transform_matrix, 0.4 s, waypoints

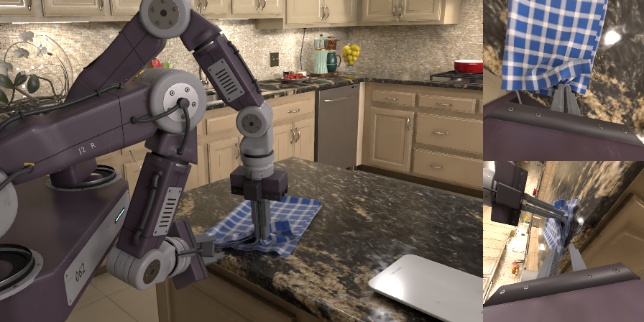R 320 153 43, 36 86 -36, 37 -49 -79, 26. L 423 222 46, 4 12 -99, 91 -41 -1, 3. Camera 410 -694 480, -3 96 -28, 100 2 -3
right matrix: 0.854 0.370 0.365 0.320 -0.156 -0.486 0.860 0.153 0.495 -0.792 -0.358 0.043; gripper: 0.026
left matrix: 0.409 0.912 0.043 0.423 0.903 -0.411 0.124 0.222 0.130 -0.012 -0.991 0.046; gripper: 0.003

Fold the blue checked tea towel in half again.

right matrix: 0.855 0.370 0.365 0.320 -0.156 -0.487 0.860 0.153 0.495 -0.792 -0.358 0.042
left matrix: 0.406 0.911 -0.068 0.427 0.901 -0.411 -0.141 0.229 -0.157 -0.004 -0.988 0.058; gripper: 0.006
